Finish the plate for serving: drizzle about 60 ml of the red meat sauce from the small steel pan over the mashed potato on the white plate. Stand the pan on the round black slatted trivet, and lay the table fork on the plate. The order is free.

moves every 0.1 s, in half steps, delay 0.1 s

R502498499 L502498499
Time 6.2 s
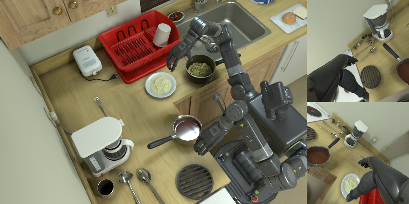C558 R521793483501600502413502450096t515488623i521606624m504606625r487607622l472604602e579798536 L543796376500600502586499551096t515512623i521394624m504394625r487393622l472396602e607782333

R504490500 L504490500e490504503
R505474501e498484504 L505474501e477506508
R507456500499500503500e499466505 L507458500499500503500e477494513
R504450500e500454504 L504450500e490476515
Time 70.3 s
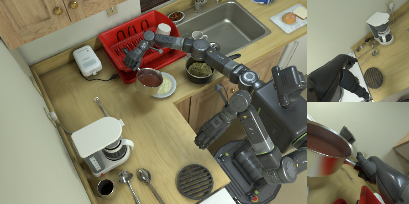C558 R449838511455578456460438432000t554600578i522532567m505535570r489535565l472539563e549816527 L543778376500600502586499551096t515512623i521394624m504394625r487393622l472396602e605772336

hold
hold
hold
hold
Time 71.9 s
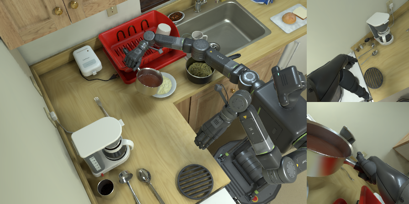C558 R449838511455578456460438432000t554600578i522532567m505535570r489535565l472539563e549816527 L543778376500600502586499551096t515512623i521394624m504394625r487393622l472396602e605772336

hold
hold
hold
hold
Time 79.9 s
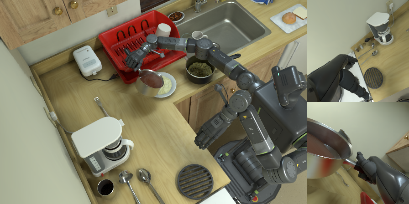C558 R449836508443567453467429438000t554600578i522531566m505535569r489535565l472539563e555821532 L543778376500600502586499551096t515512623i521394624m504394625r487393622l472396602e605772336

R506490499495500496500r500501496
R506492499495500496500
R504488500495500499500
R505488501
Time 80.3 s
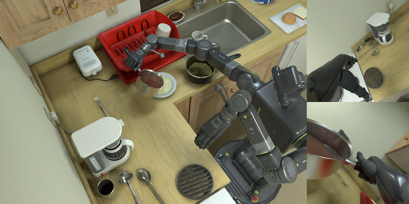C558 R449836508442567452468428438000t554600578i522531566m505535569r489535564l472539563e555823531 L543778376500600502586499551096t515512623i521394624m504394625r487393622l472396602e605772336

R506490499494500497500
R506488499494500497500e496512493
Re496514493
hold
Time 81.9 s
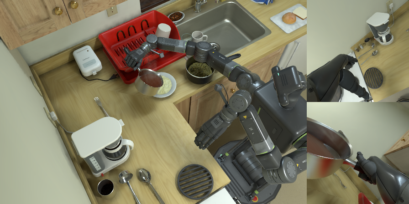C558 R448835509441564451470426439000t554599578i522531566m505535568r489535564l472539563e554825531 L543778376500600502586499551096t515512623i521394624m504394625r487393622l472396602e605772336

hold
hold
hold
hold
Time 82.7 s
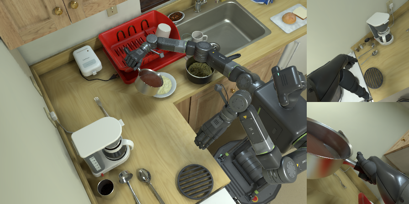C558 R448835509441564451470426439000t554599578i522531566m505535568r489535564l472539563e554825531 L543778376500600502586499551096t515512623i521394624m504394625r487393622l472396602e605772336

R509492499495500496500
R509490499e500510496
R507488500495500496500
R506490499495500496500
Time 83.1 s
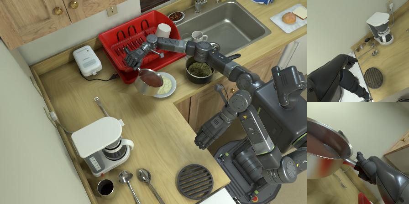C558 R448834509440564451470426440000t554599578i522531566m505535568r489535564l472539563e554825531 L543778376500600502586499551096t515512623i521394624m504394625r487393622l472396602e605772336

R506488499r500502496
R506488499494500497500
R506488499495500499500e495512491
R509490499
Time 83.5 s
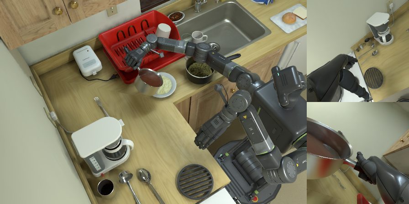C558 R448833509439562450472425440000t554599578i522531566m505535568r489535564l472539563e553827529 L543778376500600502586499551096t515512623i521394624m504394625r487393622l472396602e605772336

R509490499495500496500
hold
Re496510493
hold
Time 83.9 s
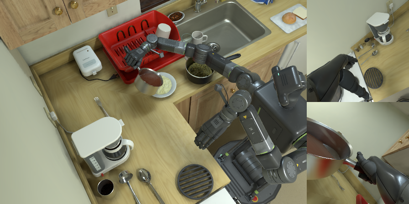C558 R448833509439561450473424441000t554599578i522531565m505535568r489535564l472539563e553828529 L543778376500600501586499551096t515512623i521394624m504394625r487393622l472396602e605772336

hold
R507492500
hold
hold
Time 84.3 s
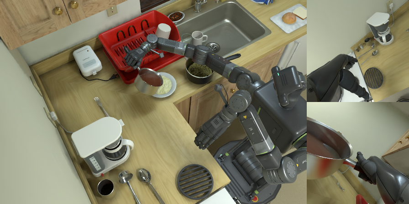C558 R448833509438561450473424441000t554599578i522531565m505535568r489535564l472539563e553829529 L543778376500600502586499551096t515512623i521394624m504394625r487393622l472396602e605772336

hold
hold
hold
hold
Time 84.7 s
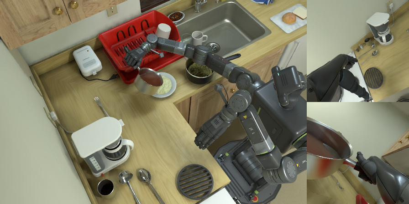C558 R448833509439561450473424441000t554599578i522531565m505535568r489535564l472539563e553829529 L543778376500600501586499551096t515512623i521394624m504394625r487393622l472396602e605772336

hold
hold
hold
hold
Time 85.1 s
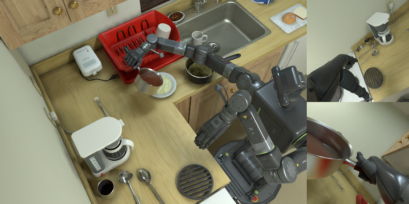C558 R448833509439561450473424441000t554599578i522531565m505535568r489535564l472539563e553829529 L543778376500600502586499551096t515512623i521394624m504394625r487393622l472396602e605772336

hold
hold
hold
R508490498495500496500
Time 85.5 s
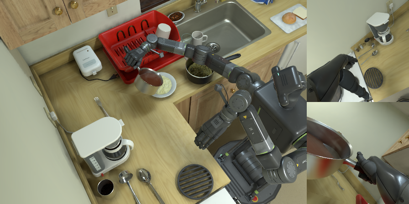C558 R448833509439561450473424441000t554599578i522531565m505535568r489535564l472539563e553829529 L543778376500600502586499551096t515512623i521394624m504394625r487393622l472396602e605772336

hold
R506490499495500496500
R507490500495500496500
Re496508493
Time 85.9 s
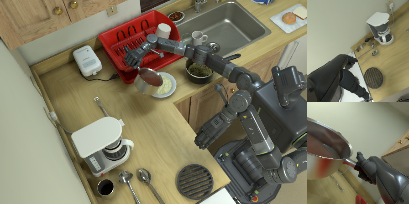C558 R447832509438560450474424441000t554599578i522531565m505535568r489535564l472539563e552829528 L543778376500600502586499551096t515512623i521394624m504394625r487393622l472396602e605772336

hold
hold
Rm500502494
hold
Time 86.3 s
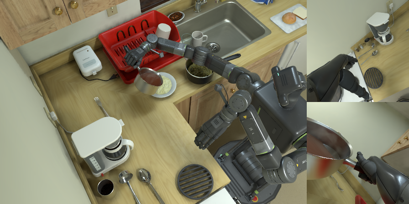C558 R447832509438560449474423441000t554599578i522531565m505535568r489535564l472539563e552831528 L543778376500600502586499551096t515512623i521394624m504394625r487393622l472396602e605772336

hold
hold
Rt502500501
Rt505499501
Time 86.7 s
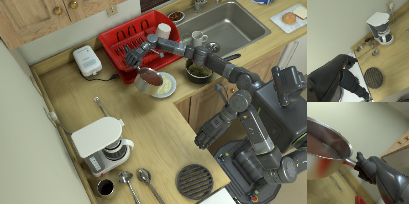C558 R447832509438560450474423441000t554599578i522531565m505534568r489535564l472539563e552831528 L543778376500600501586499551096t515512623i521394624m504394625r487393622l472396602e605772336

Rt507498501
Rt508497501
Rt505497501
R506492499495500496500
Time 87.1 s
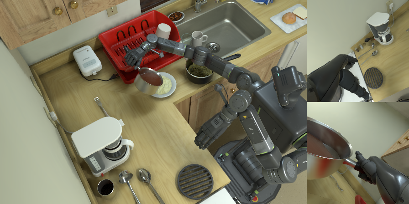C558 R447832509438560450474423441000t562597579i522531565m505534568r489535564l472539563e552831528 L543778376500600502586499551096t515512623i521394624m504394625r487393622l472396602e605772336

R507490500
R507490500495500496500
R507488500495500496500
R508490498495500496500e498508492
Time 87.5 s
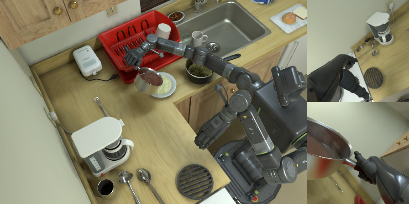C558 R447832510437559449475423442000t564596580i522530565m505534568r489535564l472539563e552831527 L543778376500600502586499551096t515512623i521394624m504394625r487393622l472396602e605772336

R508492498e498508492
Re497502495
hold
hold
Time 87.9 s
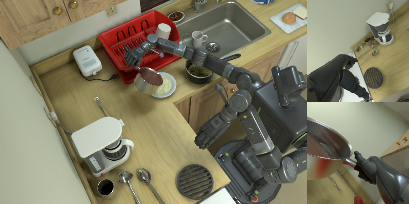C558 R447832509437558449475422442000t564596580i522530565m505534568r489535564l472539563e551832527 L543778376500600502586499551096t515512623i521394624m504394625r487393622l472396602e605772336

hold
hold
R507492500
hold
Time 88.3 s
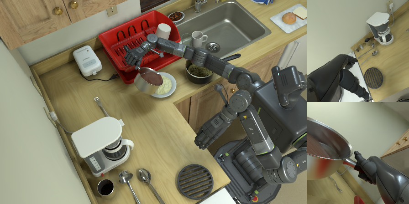C558 R447831509437558449475422442000t564596580i522530565m505534568r489535564l472539563e551832527 L543778376500600502586499551096t515512623i521394624m504394625r487393622l472396602e605772336

hold
R508492498
hold
hold
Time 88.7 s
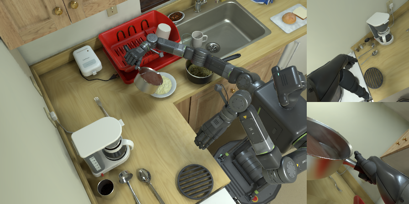C558 R447831510437558449475422442000t564596580i522530565m505534568r489535564l472539563e551832527 L543778376500600502586499551096t515512623i521394624m504394625r487393622l472396602e605772336

hold
hold
hold
hold
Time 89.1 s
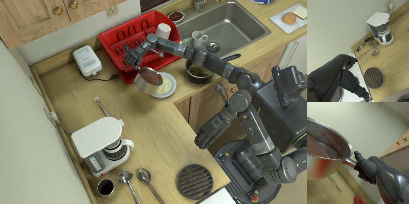C558 R447831510437558449475422442000t564596580i522530565m505534568r489535564l472539563e551832527 L543778376500600502586499551096t515512623i521394624m504394625r487393622l472396602e605772336

hold
hold
hold
hold
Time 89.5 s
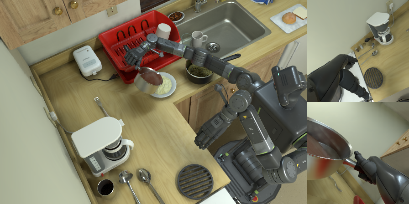C558 R447831510437558449475422442000t564596580i522530565m505534568r489535564l472539563e551832527 L543778376500600502586499551096t515512623i521394624m504394625r487393622l472396602e605772336

hold
hold
hold
hold
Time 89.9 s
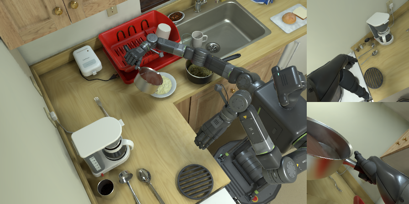C558 R447831510437558449475422442000t564596580i522530565m505534568r489535564l472539563e551832527 L543778376500600502586499551096t515512623i521394624m504394625r487393622l472396602e605772336

hold
hold
hold
hold
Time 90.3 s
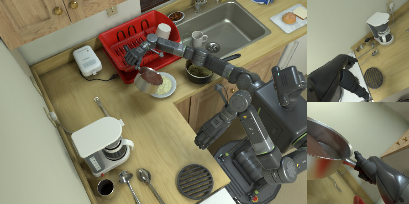C558 R447831510437558449475422442000t564596580i522530565m505534568r489535564l472539563e551832527 L543778376500600502586499551096t515512623i521394624m504394625r487393622l472396602e605772336

hold
hold
hold
hold
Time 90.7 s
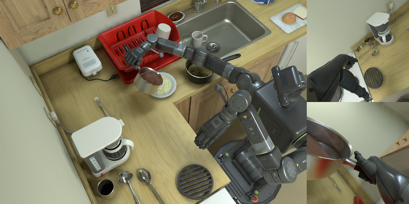C558 R447831510437558449475422442000t564596580i522530565m505534568r489535564l472539563e551832527 L543778376500600502586499551096t515512623i521394624m504394625r487393622l472396602e605772336

hold
hold
hold
hold
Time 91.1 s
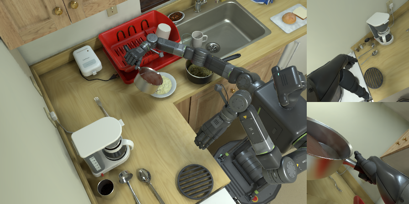C558 R447831510437558449475422442000t564596580i522530565m505534568r489535564l472539563e551832527 L543778376500600502586499551096t515512623i521394624m504394625r487393622l472396602e605772336

hold
hold
hold
hold
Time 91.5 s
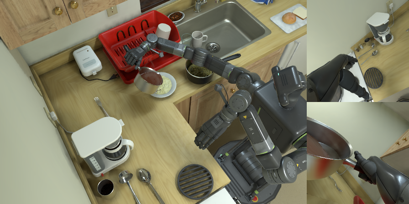C558 R447831510437558449475422442000t564596580i522530565m505534568r489535564l472539563e551832527 L543778376500600502586499551096t515512623i521394624m504394625r487393622l472396602e605772336

hold
hold
hold
hold
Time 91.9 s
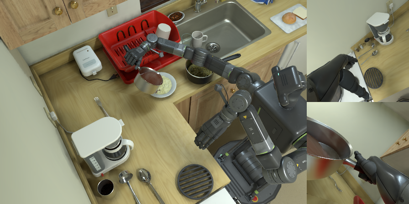C558 R447831510437558449475422442000t564596580i522530565m505534568r489535564l472539563e551832527 L543778376500600502586499551096t515512623i521394624m504394625r487393622l472396602e605772336

hold
hold
hold
hold
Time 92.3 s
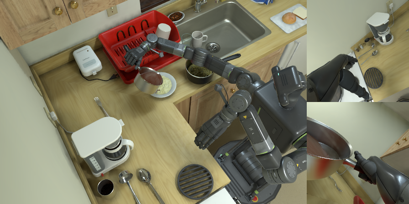C558 R447831510437558449475422442000t564596580i522530565m505534568r489535564l472539563e551832527 L543778376500600502586499551096t515512623i521394624m504394625r487393622l472396602e605772336

hold
hold
hold
hold
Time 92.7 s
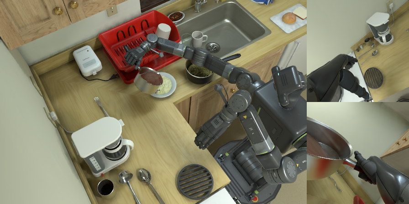C558 R447831510437558449475422442000t564596580i522530565m505534568r489535564l472539563e551832527 L543778376500600502586499551096t515512623i521394624m504394625r487393622l472396602e605772336

hold
hold
hold
hold
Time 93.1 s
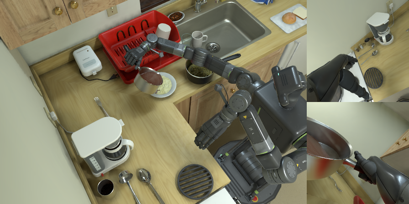C558 R447831510437558449475422442000t564596580i522530565m505534568r489535564l472539563e551832527 L543778376500600502586499551096t515512623i521394624m504394625r487393622l472396602e605772336

hold
hold
hold
hold
